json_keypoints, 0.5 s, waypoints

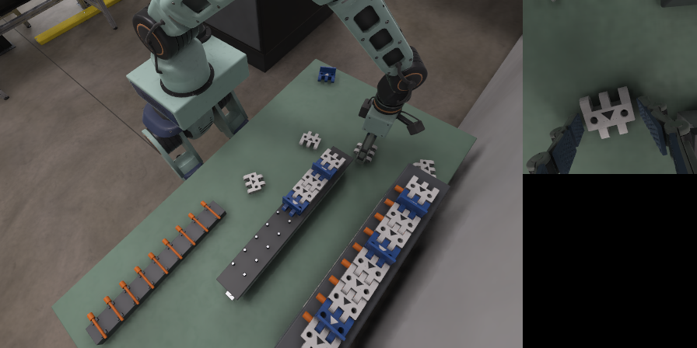R 496 217 27, -1 0 -100, 19 -98 0, 69. Base. Camera 598 -273 708, -36 30 -88, 74 66 -8
{"arm": {"points": [496.6, 216.9, 146.6, 487.4, 260.5, 26.6, 504.3, 172.7, 26.7]}, "base": [0.0, 0.0, 0.000]}

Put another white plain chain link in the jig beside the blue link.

{"arm": {"points": [496.3, 217.0, 151.5, 489.8, 248.4, 31.5, 501.9, 185.3, 31.5]}, "base": [-0.2, -0.2, 0.000]}
